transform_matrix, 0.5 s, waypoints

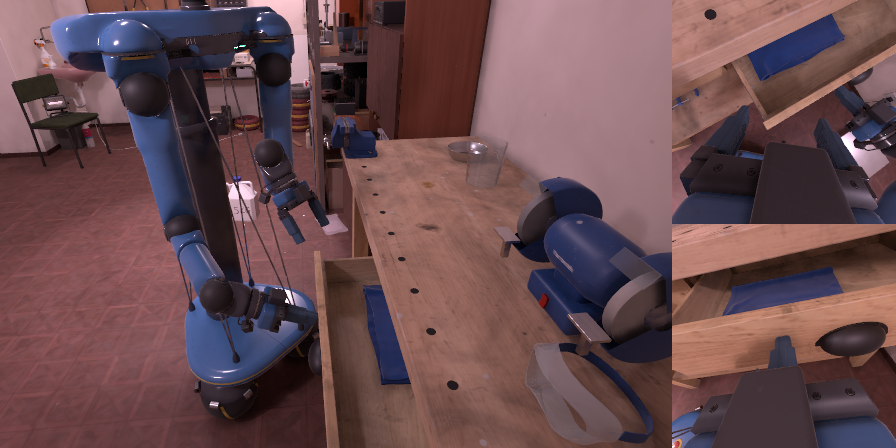R 600 -199 60, 64 65 -40, 71 -70 0, 0. L 477 -57 190, 57 4 -82, 9 -100 1, 94. Camera 1094 -683 718, -56 66 -50, 77 64 -2
right matrix: 0.285 0.710 0.644 0.600 0.285 -0.704 0.650 -0.199 0.915 -0.002 -0.403 0.060; gripper: 0.000
left matrix: 0.818 0.086 0.568 0.477 0.074 -0.996 0.044 -0.057 0.570 0.006 -0.822 0.190; gripper: 0.094

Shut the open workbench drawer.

right matrix: 0.228 0.708 0.669 0.681 0.228 -0.706 0.670 -0.117 0.947 0.000 -0.322 0.060
left matrix: 0.819 0.086 0.568 0.478 0.074 -0.996 0.043 -0.056 0.570 0.007 -0.822 0.190
